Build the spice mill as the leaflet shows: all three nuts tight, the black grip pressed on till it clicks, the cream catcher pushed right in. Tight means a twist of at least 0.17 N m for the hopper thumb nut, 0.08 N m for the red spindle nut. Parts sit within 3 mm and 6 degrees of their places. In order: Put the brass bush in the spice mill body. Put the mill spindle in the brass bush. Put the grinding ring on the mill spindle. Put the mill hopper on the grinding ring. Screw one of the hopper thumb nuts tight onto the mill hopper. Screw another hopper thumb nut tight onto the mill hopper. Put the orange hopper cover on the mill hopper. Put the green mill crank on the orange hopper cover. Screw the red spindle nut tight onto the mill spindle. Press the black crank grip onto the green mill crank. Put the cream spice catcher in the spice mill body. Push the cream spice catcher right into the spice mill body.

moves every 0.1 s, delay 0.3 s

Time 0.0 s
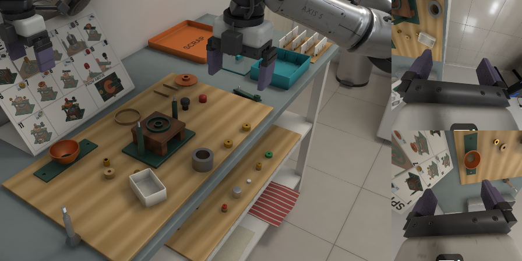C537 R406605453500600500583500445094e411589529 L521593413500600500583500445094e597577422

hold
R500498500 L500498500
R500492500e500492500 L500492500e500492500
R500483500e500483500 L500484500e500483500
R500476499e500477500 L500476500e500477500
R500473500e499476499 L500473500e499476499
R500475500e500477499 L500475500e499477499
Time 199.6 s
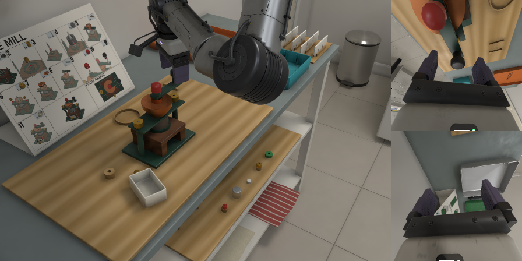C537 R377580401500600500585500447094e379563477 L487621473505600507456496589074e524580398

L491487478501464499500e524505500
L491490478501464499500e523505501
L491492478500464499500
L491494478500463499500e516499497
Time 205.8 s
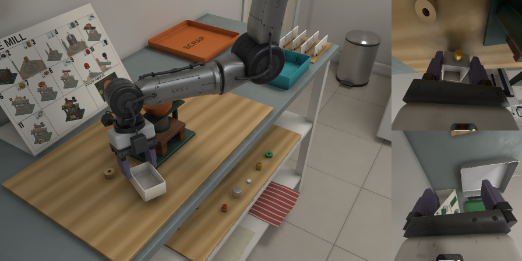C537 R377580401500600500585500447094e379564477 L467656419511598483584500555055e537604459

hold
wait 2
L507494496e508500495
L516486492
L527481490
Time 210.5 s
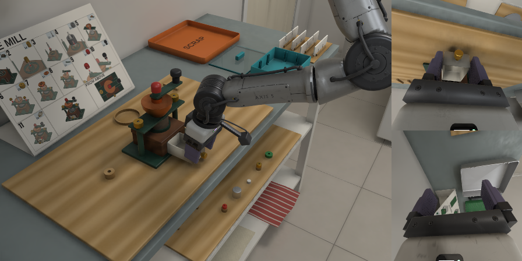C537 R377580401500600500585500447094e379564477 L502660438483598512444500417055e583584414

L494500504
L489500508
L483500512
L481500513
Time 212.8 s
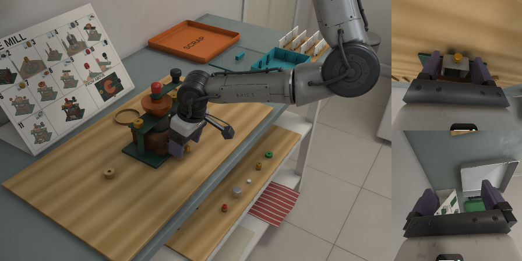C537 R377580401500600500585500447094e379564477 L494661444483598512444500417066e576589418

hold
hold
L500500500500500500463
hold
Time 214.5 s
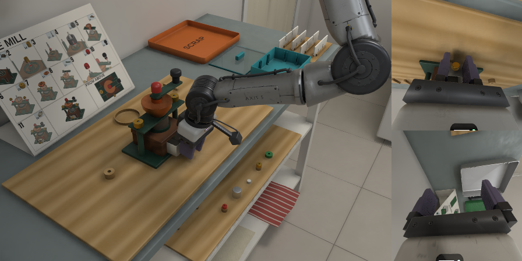C537 R377580401500600500585500447094e379564477 L497662442481598512444499417029e579588417

L488500509
L488500508
L490500507
L493500505
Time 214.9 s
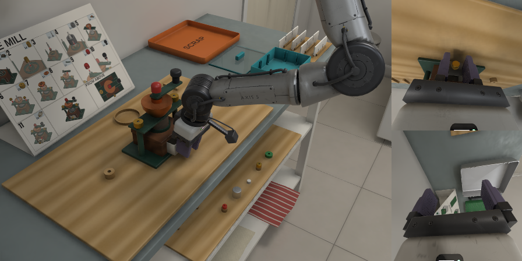C537 R377580401500600500585500447094e379564477 L493662444481598512444499417029e576590418

L494500504
L495500503
hold
hold
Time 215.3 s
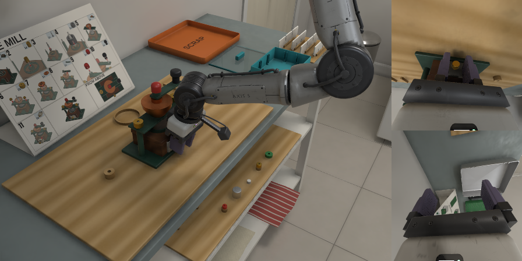C537 R377580401500600500585500447094e379564477 L490662447481598512444499417029e573592420

hold
L507497496
L515494490
L523489484
L524483483
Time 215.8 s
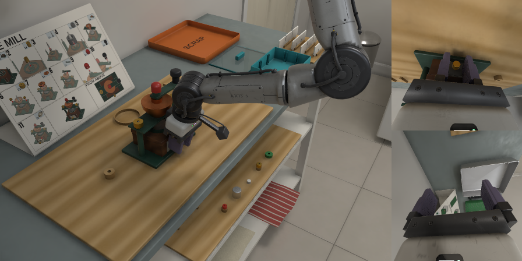C537 R377580401500600500585500447094e379564477 L490662447482598511444499417029e573592420

L522471484
L520460486
L517453488
L514452491
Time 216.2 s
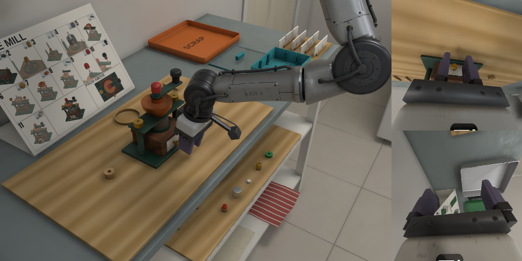C537 R377580401500600500585500447094e379564477 L497658442481598511444499417029e581586416

L511456493
L508465494e510482486
L506480496
L504494497
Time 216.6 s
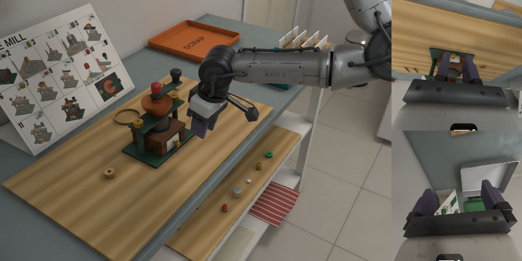C537 R377580401500600500585500447094e379564477 L506637436481598511444499417029e592575408

hold
hold
hold
hold
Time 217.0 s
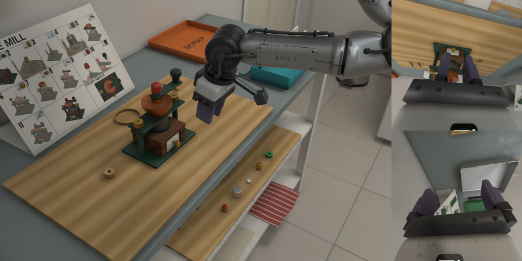C537 R377580401500600500585500447094e379564477 L508630435481598511444499417029e594571406

hold
hold
hold
hold
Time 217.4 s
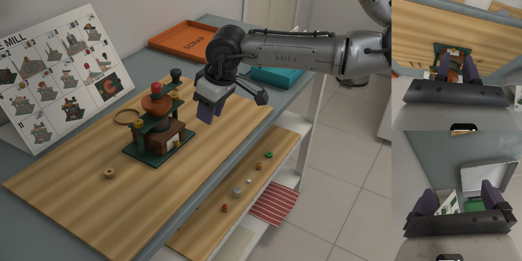C537 R377580401500600500585500447094e379564477 L508630435481598512444499417029e594571406

hold
hold
hold
hold
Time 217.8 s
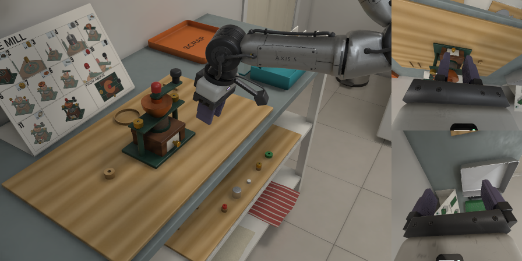C537 R377580401500600500585500447094e379564477 L508630435481598512444499417029e594571406

done
